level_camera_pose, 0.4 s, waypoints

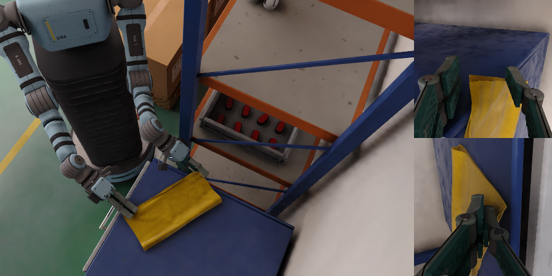R -148 1239 283, 75 43 -50, -36 90 24, 0. L 77 1257 431, 71 58 -40, 50 -81 -29, 52. Camera 2367, 8 91 41, 100 -8 0
R463810321575543450464590524000 L519814358571558460550419471052

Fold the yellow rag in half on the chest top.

R463810321575544450464590524000 L521813357572555458547416472048
